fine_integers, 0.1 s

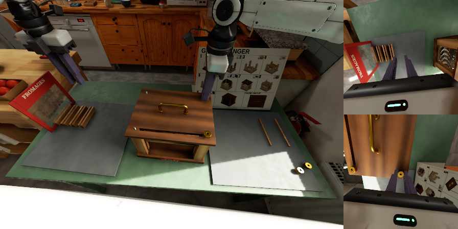R 506 -82 211, 0 0 -100, 100 -5 0, 20. L 506 411 239, 0 0 -100, -1 -100 0, 27. Base. Head 6 53. Camera 144 8 548, 60 6 -80, 10 -99 0
50593,-8237,21147,-22809,-21592,-10,2048,50626,41147,23924,31378,-123,78,2713,0,0,0,1003,9194

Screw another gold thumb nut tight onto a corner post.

50624,-8332,21154,-22803,-21598,-13,3548,50635,41122,23915,31383,-126,76,2714,1,-1,0,992,9192
